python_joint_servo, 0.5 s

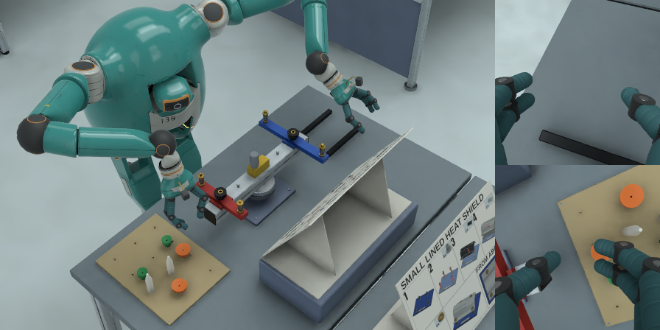R joints 109 78 -92 114 -93 67 -15, 507 -247 152, 34 1 -94, -24 -97 -10, 33, tips 0 -26 145, 12 25 146, -12 25 146. L joints 67 92 -69 119 -143 59 -3, 541 429 100, 70 26 -67, 34 -94 -1, 90, tips 0 54 146, 12 -53 147, -12 -53 146. Torso joints 470. Base. Camera 1474 -882 1560, -52 45 -73, 68 74 -3
right.servo_j([1.894, 1.365, -1.612, 1.984, -1.618, 1.173, -0.256])
right.gripper.move(0.033)
right.move_thumb(0.000, -0.026, 0.145)
right.move_index(0.012, 0.025, 0.146)
right.move_middle(-0.012, 0.025, 0.146)
left.servo_j([1.172, 1.608, -1.209, 2.069, -2.490, 1.025, -0.060])
left.gripper.move(0.090)
left.move_thumb(0.000, 0.054, 0.146)
left.move_index(0.012, -0.053, 0.147)
left.move_middle(-0.012, -0.053, 0.146)
torso.move(0.470)
base.move(0.000, 0.000, 0.000)

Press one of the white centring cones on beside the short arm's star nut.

right.servo_j([1.787, 1.315, -1.627, 1.586, -1.340, 1.340, -0.755])
left.servo_j([1.172, 1.609, -1.209, 2.070, -2.490, 1.025, -0.059])
left.move_middle(-0.012, -0.053, 0.147)
